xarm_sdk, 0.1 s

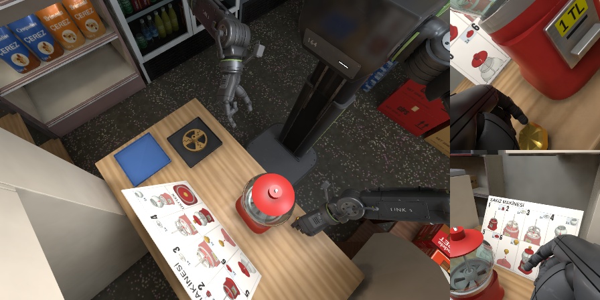R 443 -24 1162, -9 63 -77, 99 14 0, 37, tips 12 5 104, 12 74 106, 6 36 62, -9 34 55, -18 32 50. L 439 313 886, 0 0 -100, -98 22 0, 29, tips 13 -11 105, 13 -68 105, 5 -36 62, -8 -34 55, -18 -33 50. Base. Camera 682 199 1667, -25 -31 -92, -77 64 -1
right.set_servo_cartesian([442.9, -23.7, 1162.4, 179.8, -39.8, 98.4])
right.set_gripper_position(395)
right.move_thumb(12.3, 5.0, 104.4)
right.move_index(12.3, 73.8, 105.6)
right.move_middle(5.6, 36.3, 62.2)
right.move_ring(-8.8, 33.9, 55.3)
right.move_little(-17.8, 32.5, 50.0)
left.set_servo_cartesian([439.3, 313.1, 885.9, 179.8, 0.2, -102.5])
left.set_gripper_position(304)
left.move_thumb(12.5, -10.6, 104.7)
left.move_index(12.8, -67.7, 105.5)
left.move_middle(5.1, -36.4, 62.3)
left.move_ring(-8.1, -34.1, 55.3)
left.move_little(-17.8, -32.7, 50.0)
base.move(0.0, 0.0, 0.0)

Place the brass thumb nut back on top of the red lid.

right.set_servo_cartesian([442.8, -24.0, 1162.5, 179.8, -39.8, 98.4])
right.set_gripper_position(388)
right.move_thumb(12.2, 5.1, 104.4)
right.move_index(12.3, 73.9, 105.6)
right.move_middle(5.6, 36.3, 61.9)
right.move_ring(-8.8, 33.9, 54.8)
right.move_little(-17.8, 32.8, 49.4)
left.set_servo_cartesian([438.9, 312.9, 886.0, 179.8, 0.2, -102.5])
left.set_gripper_position(238)
left.move_thumb(12.5, -15.5, 104.7)
left.move_index(12.8, -62.8, 105.5)
left.move_middle(5.2, -36.4, 62.4)
left.move_ring(-8.1, -34.4, 55.4)
left.move_little(-17.4, -32.6, 49.3)
base.move(0.0, 0.1, 0.0)
